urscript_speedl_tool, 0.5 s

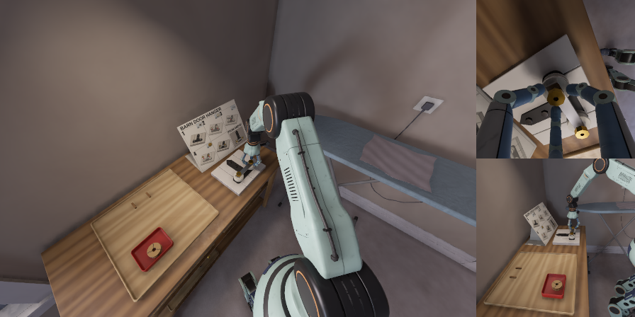R 75 707 595, 0 100 0, -18 0 -98, 40, tips 0 -28 147, 24 14 146, -24 14 146. Base. Camera 790, 0 75 66, 100 0 0

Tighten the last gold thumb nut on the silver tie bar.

speedl(in_tool([0.000, 0.000, 0.000, 0.00, 0.00, -0.01]), a=5)
rq_move(199)
set_thumb([0.000, 0.010, 0.000])
set_index([-0.007, -0.004, -0.001])
set_middle([0.007, -0.005, 0.000])
set_base([0.000, 0.000, 0.000])
